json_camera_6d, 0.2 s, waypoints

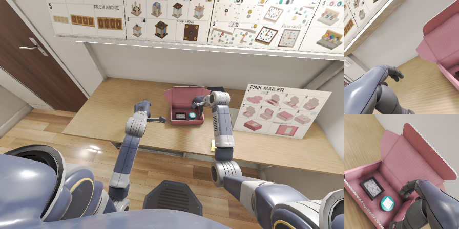R 158 -29 741, 1 59 81, -30 -77 56, 66, tips 15 7 125, 24 87 125, 6 88 125, -10 40 66, -21 39 59. L -135 -11 674, -1 25 97, 10 96 -24, 79, tips 15 1 124, 24 -94 126, 6 -94 125, -10 -40 66, -22 -39 59. Base. Camera 1472, 0 -59 -81
{"right": {"position": [0.158, -0.029, 0.741], "rotation": [-0.954, 0.245, -0.171, -0.299, -0.772, 0.562], "gripper": 0.066, "thumb": [0.015, 0.007, 0.125], "index": [0.024, 0.087, 0.125], "middle": [0.006, 0.088, 0.125], "ring": [-0.010, 0.040, 0.066], "little": [-0.021, 0.039, 0.059]}, "left": {"position": [-0.135, -0.011, 0.674], "rotation": [0.995, -0.096, 0.030, 0.101, 0.964, -0.244], "gripper": 0.079, "thumb": [0.015, 0.001, 0.124], "index": [0.024, -0.094, 0.126], "middle": [0.006, -0.094, 0.125], "ring": [-0.010, -0.040, 0.066], "little": [-0.022, -0.039, 0.059]}, "base": [0.000, 0.000, 0.000]}

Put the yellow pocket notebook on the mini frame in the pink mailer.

{"right": {"position": [0.182, 0.008, 0.713], "rotation": [-0.866, 0.401, -0.300, -0.501, -0.697, 0.514], "gripper": 0.071, "thumb": [0.015, 0.003, 0.125], "index": [0.024, 0.091, 0.125], "middle": [0.006, 0.091, 0.125], "ring": [-0.010, 0.040, 0.065], "little": [-0.021, 0.039, 0.059]}, "left": {"position": [-0.134, -0.011, 0.673], "rotation": [0.995, -0.096, 0.031, 0.100, 0.965, -0.243], "gripper": 0.080, "thumb": [0.015, 0.000, 0.124], "index": [0.024, -0.093, 0.126], "middle": [0.006, -0.094, 0.125], "ring": [-0.010, -0.041, 0.065], "little": [-0.021, -0.039, 0.060]}, "base": [0.000, 0.000, 0.000]}
